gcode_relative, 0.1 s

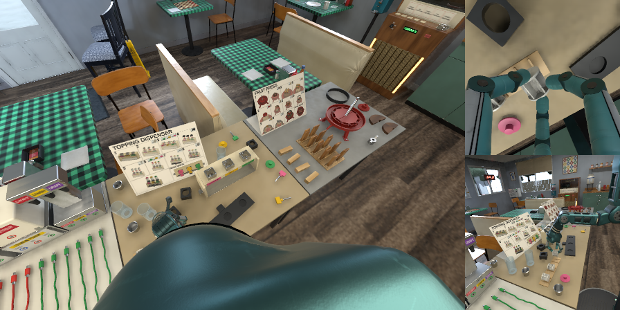R 370 107 90, 2 -18 -98, -80 -59 9, 29, tips 0 -27 152, 12 7 148, -24 14 152. Base. Head -25 55. Camera 95 -30 923, 52 -24 -82, -42 -91 0

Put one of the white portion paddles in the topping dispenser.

G91 G1 X2.3 Y-8.3 Z16.1 A0.0 B0.0 C0.0 S15.2
M100 (thumb) 0.0 -1.1 0.3
M100 (index) 1.2 1.1 0.0
M100 (middle) -1.0 1.0 0.0
